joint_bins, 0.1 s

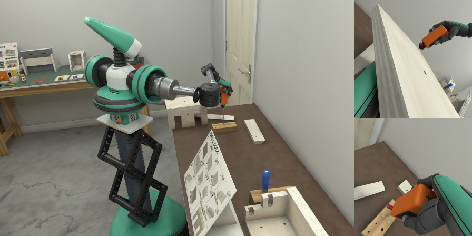R joints 67 79 -66 120 -129 80 -107, 467 -354 226, 0 1 -100, 86 -51 -1, 36, tips 15 23 124, 24 73 125, 7 74 126, -10 43 56, -22 41 51. L joints 35 6 -47 47 132 -72 -21, 401 -114 103, -71 -70 9, -70 71 -2, 13, tips 14 -30 124, 18 -58 125, 4 -58 125, -14 -58 122, -27 -57 109. Torso joints 355. Base. Camera -924 -1190 971, 66 58 -48, 63 -78 -8

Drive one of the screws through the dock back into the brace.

127 128 127 128 127 126 129 56 128 128 128 128 128 128 128 128 128 128 128 128 128 128 128 128 128 128 128 128 128 128 0 128 128 128 128 128 128 128 128 128 128 128 128 128 128 128 128 128 128 128
